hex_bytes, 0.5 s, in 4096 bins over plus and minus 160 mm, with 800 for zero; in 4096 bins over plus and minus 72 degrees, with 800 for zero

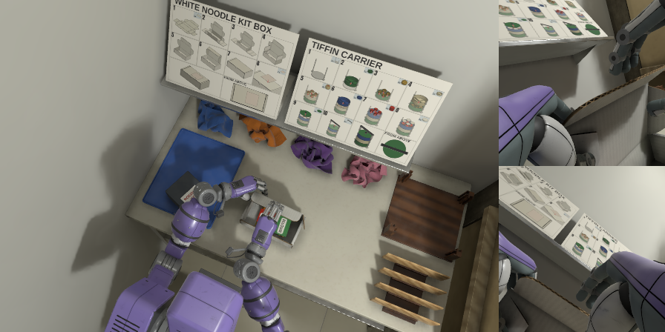R 71 1339 397, 38 54 75, 24 -84 48, 44, tips 15 17 124, 21 77 125, 4 76 125, -12 77 121. L 39 1401 474, 61 79 -7, -71 50 -50, 7, tips 16 -36 123, 21 -59 125, 4 -57 124, -13 -55 122. Base. Camera 2332, 0 92 39, 100 1 0

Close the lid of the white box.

4FB7847389F39FC6DE8B0800800800800800800800800800800800800800800800800800800FFF800800800800800800800800800800800800800800800
